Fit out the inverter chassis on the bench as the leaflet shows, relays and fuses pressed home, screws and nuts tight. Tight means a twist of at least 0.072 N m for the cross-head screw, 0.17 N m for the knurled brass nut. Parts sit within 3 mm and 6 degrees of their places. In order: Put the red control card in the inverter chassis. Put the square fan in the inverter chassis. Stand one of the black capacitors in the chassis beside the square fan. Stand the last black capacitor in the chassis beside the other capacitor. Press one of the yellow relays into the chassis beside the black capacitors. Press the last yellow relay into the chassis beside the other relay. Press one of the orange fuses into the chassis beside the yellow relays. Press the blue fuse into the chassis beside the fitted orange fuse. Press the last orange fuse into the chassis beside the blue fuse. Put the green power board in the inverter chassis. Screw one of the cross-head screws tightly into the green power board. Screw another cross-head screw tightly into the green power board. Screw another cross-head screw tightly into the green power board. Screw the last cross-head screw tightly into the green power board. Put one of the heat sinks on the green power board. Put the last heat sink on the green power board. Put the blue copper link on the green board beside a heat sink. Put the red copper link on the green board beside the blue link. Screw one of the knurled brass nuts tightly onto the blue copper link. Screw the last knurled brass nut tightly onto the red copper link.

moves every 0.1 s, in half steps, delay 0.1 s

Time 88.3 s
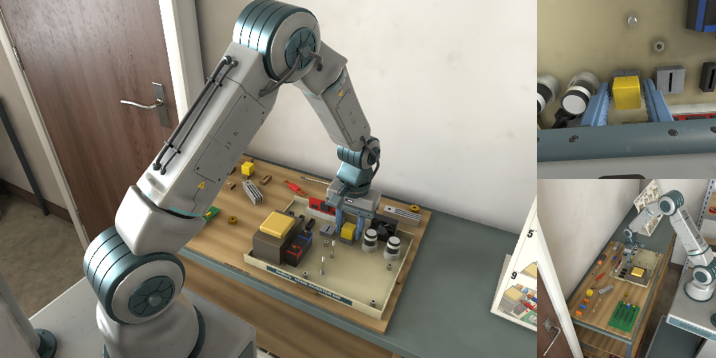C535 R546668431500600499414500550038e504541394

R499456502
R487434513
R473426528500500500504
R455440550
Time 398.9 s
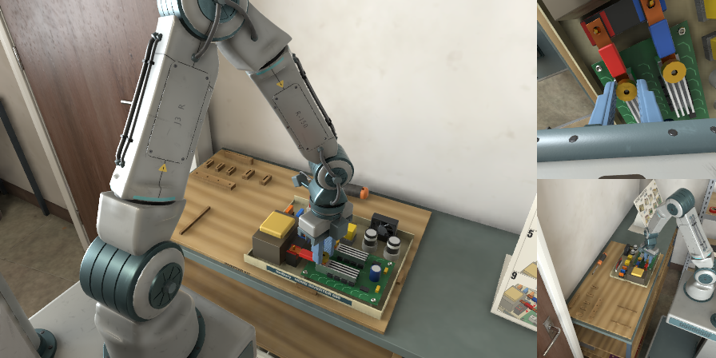C535 R528660406500600500583500555024e480528395

R501498498500620500500e471518543
R501498498500620500500
R501498498498620499500
R499498497497620501500
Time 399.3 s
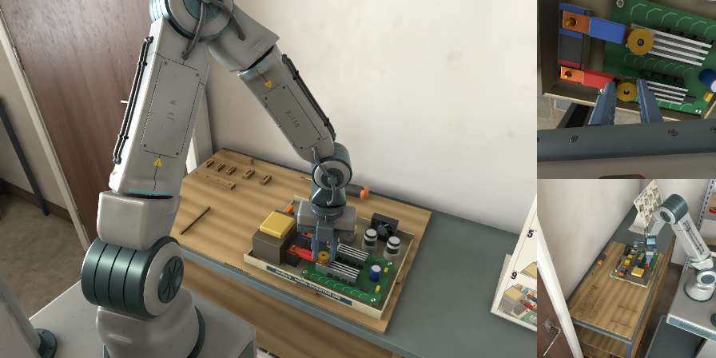C535 R529660406500600500595500469024e474532404

R499498497497618501500
R498498499498592499500
R498498499498546499500
hold
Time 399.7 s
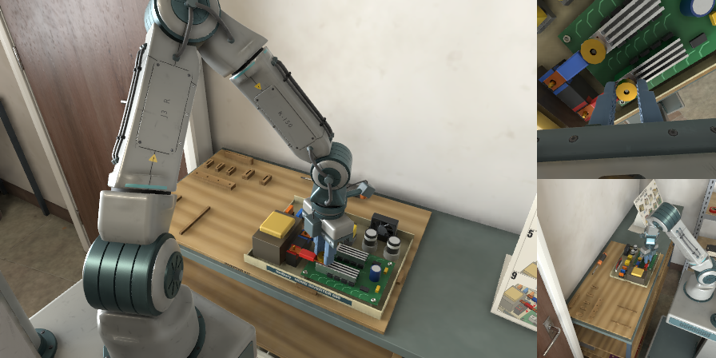C535 R529660406500600500542500409024e469537413

hold
R498498499500498500514
R498498499500498500510
hold
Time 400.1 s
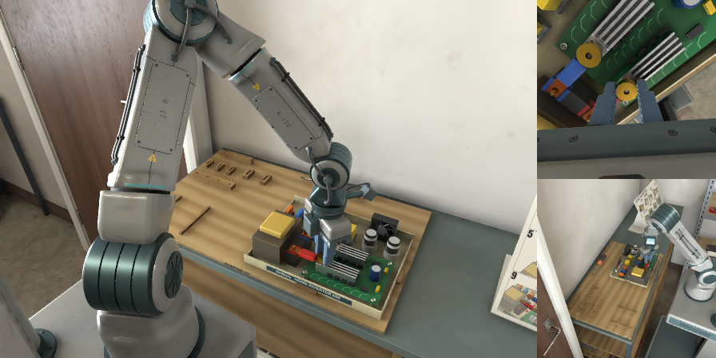C535 R529660405500600500538500407032e468537413

hold
R500500500500492500500
R500500500500452500500
R501502498500408500500
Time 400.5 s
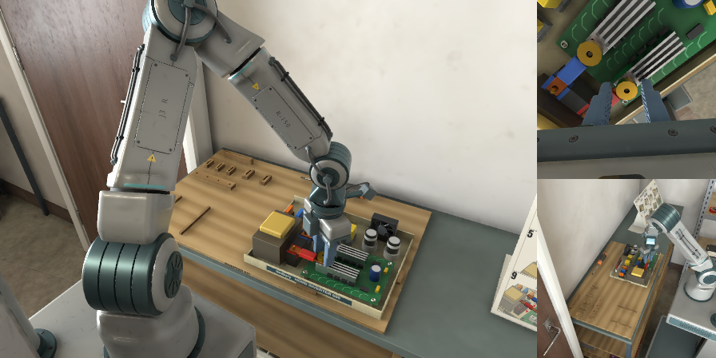C535 R529660406500600500540500408034e468537413

R501502498500388500500
R500500500500384500500
R500498500500384500500
R500498500500384500500
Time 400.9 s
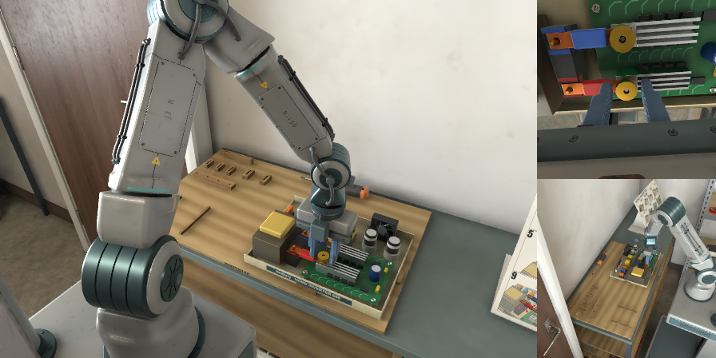C535 R529660406500600500592500461034e473532405

R500500500500384500500
R500500500500386500500
R500500500499386502500
R500498500501384503500
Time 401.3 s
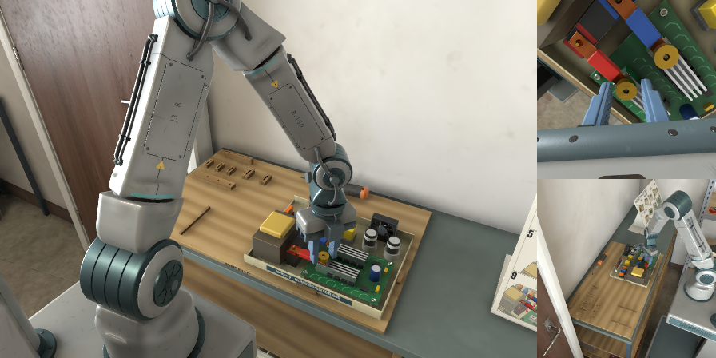C535 R528660406501600500589500545034e478529397

R500500500502384501500
R500500500502384501500
R498500499500384500500
R500500500500384500500
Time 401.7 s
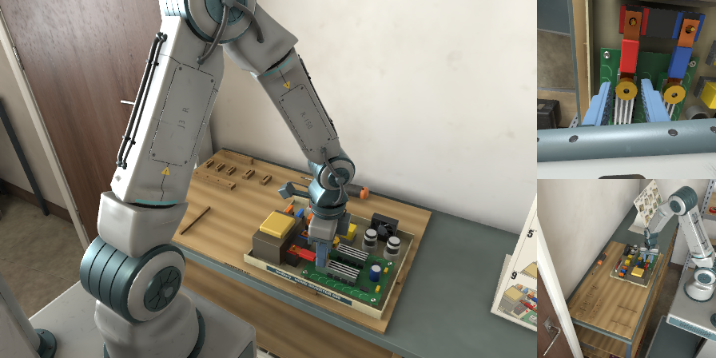C535 R528660406499600500512500599034e484527388

R500498500500384500500
R502498501500386500500
R500500500500386500500
R500500500502384501500
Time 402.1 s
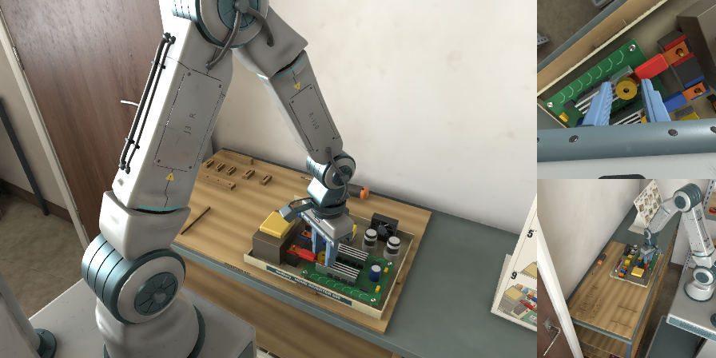C535 R528660406500600500441500581034e487526384

R500500500502384501500
R500500500500384500500
R500500500500384500500
R498500499500386500500
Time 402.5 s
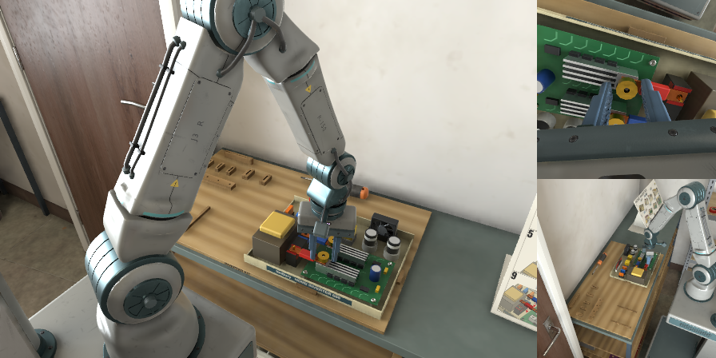C535 R528660405499600500400499507034e492526378

R499500497500386500500
R498500499500384500500
R500500500500384500500
R500500500502384501500
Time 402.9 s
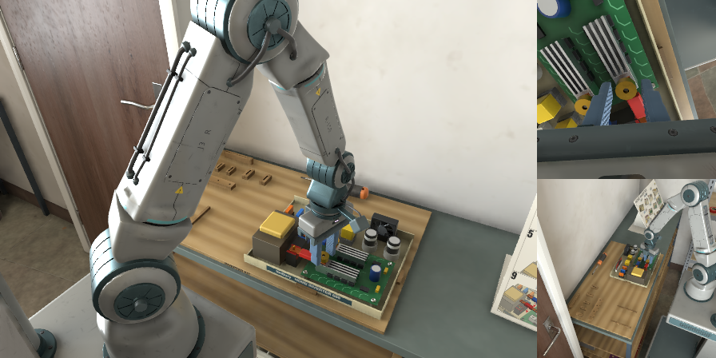C535 R528660405500600499430499428034e496527372

R500500500502384501500
R500500500500386500500
R500500500500386500500
R500500500500392500500
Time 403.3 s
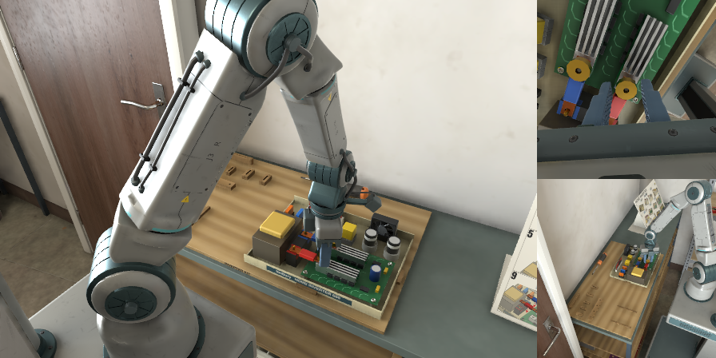C535 R529660405500600499510499400034e500528365

R501500498502432501500
R500500500502476501500
hold
hold
